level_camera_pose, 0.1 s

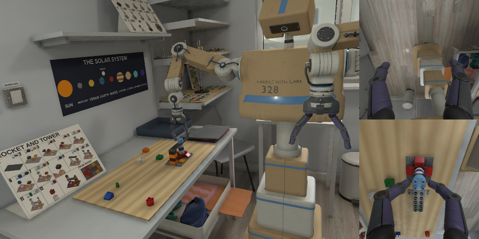R -44 472 1273, 0 100 1, 89 0 -45, 38, tips 0 -27 146, 0 27 146. L 397 311 699, 0 100 0, -88 0 48, 126, tips 0 75 146, 0 -74 147. Base. Camera 591, -3 27 96, 100 10 0
R489618568500600501589500455038t500500500i500500500 L599578425500600500412500548126t500500500i500500500 B500500500

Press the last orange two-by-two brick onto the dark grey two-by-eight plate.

R488611571501600502592500461039
